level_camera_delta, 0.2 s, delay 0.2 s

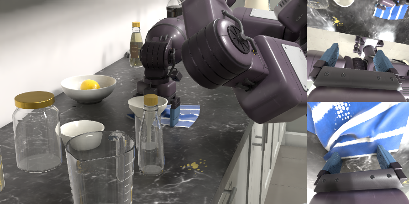R 3 474 1301, -1 100 1, 91 1 -41, 94. L 125 202 1158, 0 100 0, 33 0 94, 94. Camera 488, 0 31 95, 100 1 0

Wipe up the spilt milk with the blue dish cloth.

R536504501500500499501 L499500500
